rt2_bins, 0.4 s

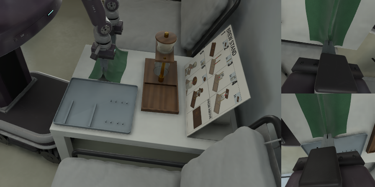R 348 114 63, 0 0 -100, 98 21 0, 2. L 309 293 64, 0 0 -100, -98 -21 0, 2. Base. Camera 743 -652 844, -18 65 -74, 94 34 6

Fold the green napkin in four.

0 138 130 149 128 128 128 255 137 130 149 128 128 128 255 128 128 128
